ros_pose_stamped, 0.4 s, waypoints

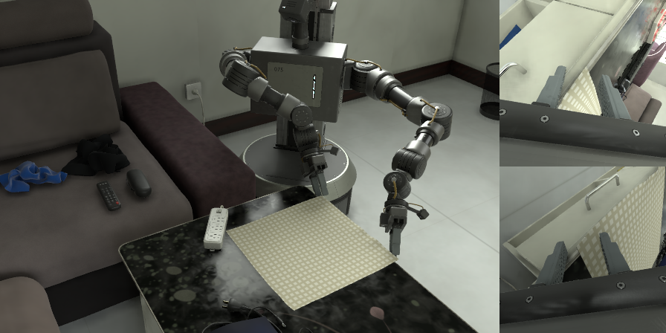R 549 183 11, 59 41 -70, 57 39 72, 46. L 788 429 10, 81 7 -58, 58 5 82, 46. Camera 2007 321 1026, -82 -22 -53, -26 97 0
right_pose: {position: {x: 0.5493, y: 0.1829, z: 0.0107}, orientation: {x: 0.428, y: 0.815, z: 0.346, w: 0.180}}
right_gripper: {position: 0.0460}
left_pose: {position: {x: 0.7879, y: 0.4290, z: 0.0098}, orientation: {x: 0.600, y: 0.655, z: 0.338, w: 0.311}}
left_gripper: {position: 0.0460}

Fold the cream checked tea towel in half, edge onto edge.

right_pose: {position: {x: 0.5512, y: 0.1842, z: 0.0077}, orientation: {x: 0.428, y: 0.815, z: 0.347, w: 0.180}}
left_pose: {position: {x: 0.7912, y: 0.4295, z: 0.0071}, orientation: {x: 0.600, y: 0.655, z: 0.339, w: 0.311}}
